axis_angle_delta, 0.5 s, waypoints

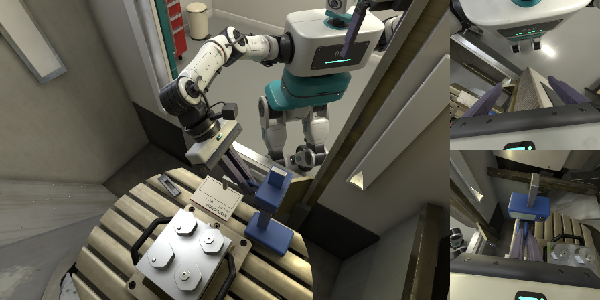R 612 -459 237, 43 47 -77, 74 -67 0, 10. L 303 -38 354, 0 0 -100, 0 100 0, 128. Camera 865 -552 732, -60 9 -80, 18 98 -2

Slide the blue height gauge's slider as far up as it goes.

right position: 0.0 0.1 -0.6; rotation: 0.71 -0.64 -0.31 0.5; gripper: 4.8
left position: -0.1 0.0 0.0; rotation: -0.47 -0.83 -0.30 0.1
